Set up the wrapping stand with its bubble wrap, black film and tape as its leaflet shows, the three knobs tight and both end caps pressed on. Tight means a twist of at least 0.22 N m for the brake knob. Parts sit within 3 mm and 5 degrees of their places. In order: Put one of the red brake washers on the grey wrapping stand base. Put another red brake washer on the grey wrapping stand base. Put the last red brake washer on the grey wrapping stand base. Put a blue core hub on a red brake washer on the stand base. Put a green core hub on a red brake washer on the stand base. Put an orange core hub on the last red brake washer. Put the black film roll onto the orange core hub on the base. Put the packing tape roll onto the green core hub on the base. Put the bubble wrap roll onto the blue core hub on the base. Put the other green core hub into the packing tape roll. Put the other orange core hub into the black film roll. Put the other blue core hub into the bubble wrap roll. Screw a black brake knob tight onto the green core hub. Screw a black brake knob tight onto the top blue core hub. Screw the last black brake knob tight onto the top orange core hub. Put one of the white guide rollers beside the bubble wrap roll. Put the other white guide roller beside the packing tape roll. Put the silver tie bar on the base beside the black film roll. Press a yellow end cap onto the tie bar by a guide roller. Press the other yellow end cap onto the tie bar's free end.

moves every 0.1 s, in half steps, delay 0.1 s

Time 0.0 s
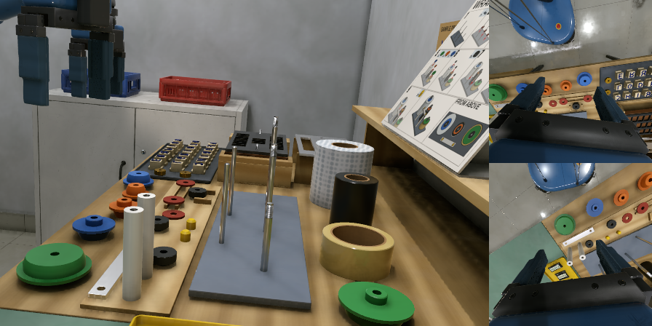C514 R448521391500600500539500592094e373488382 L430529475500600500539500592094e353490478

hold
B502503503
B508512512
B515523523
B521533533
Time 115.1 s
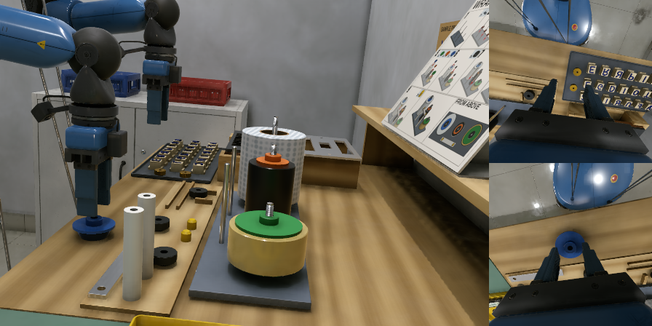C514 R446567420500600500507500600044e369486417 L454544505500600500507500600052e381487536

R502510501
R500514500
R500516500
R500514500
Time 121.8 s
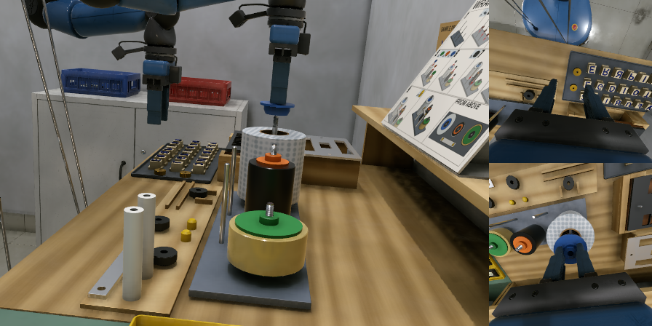C514 R516524464500600500507500600025e443479435 L454544505500600500507500600052e381487536

R500504500
R500504500
R500504500
R498506499
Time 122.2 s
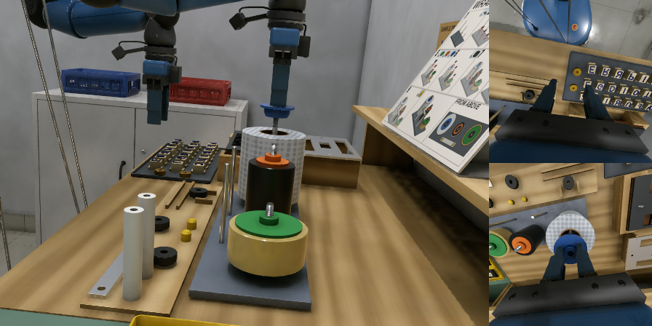C514 R516526464500600500507500600025e443479435 L454544505500600500507500600052e381487536

R498508499
R500510500
R502510501
R501510498
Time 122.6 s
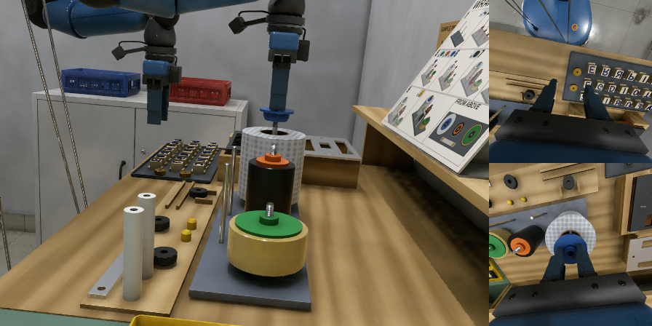C514 R516528464500600500507500600025e442479435 L454544505500600500507500600052e381487536

R501510498
R500510500
R500510500
R500510500
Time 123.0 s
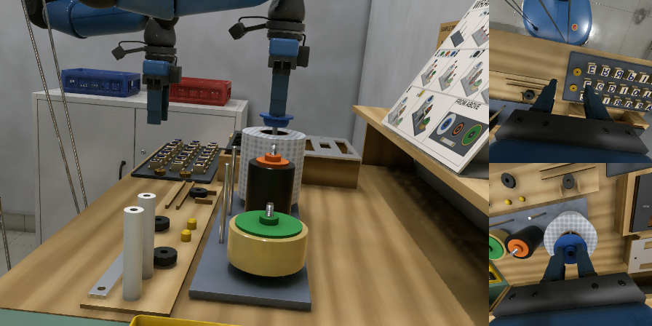C514 R516530464500600500507500600025e442479435 L454544505500600500507500600052e381487536

R500510500
R500500500
hold
hold
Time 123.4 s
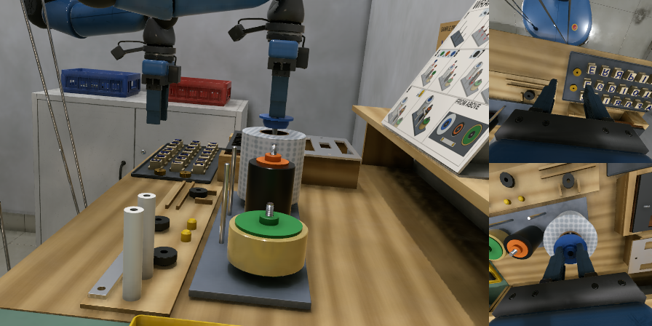C514 R516530464501600500507500600025e442479435 L454544505500600500507500600052e381487536

hold
hold
hold
hold
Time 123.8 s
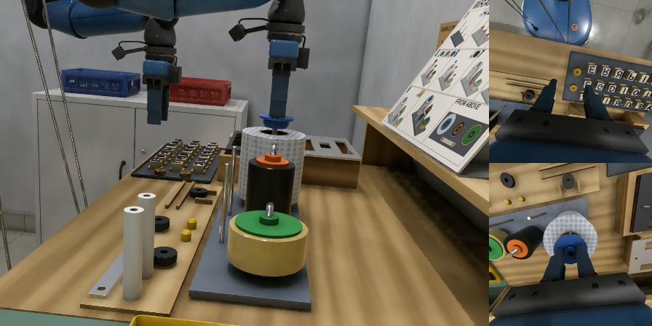C514 R516530464500600500507500600025e442479435 L454544505500600500507500600052e381487536

R498500499
hold
hold
R500502500
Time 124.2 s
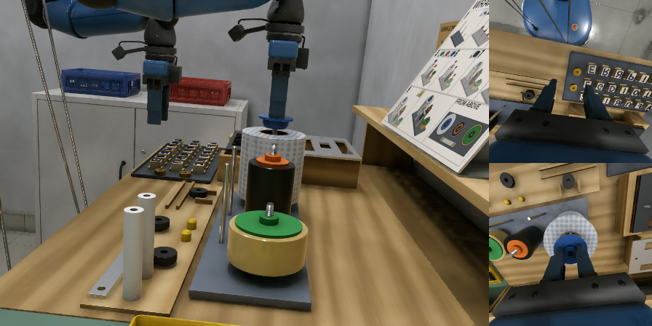C514 R516530464500600500507500600025e442479435 L454544505500600500507500600052e381487536

hold
R500502500
R500504500
R500506500
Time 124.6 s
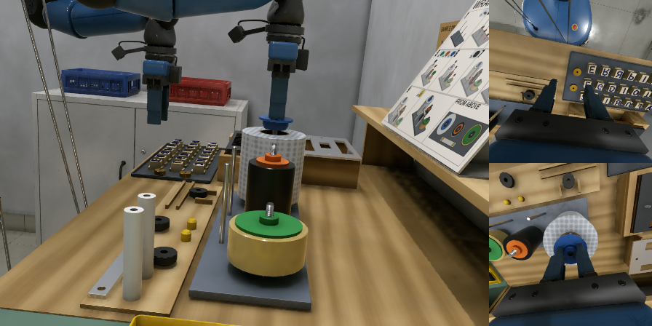C514 R516531464500600500507500600025e442479435 L454544505500600500507500600052e381487536

R500508500
R500510500
R500510500
R498510499
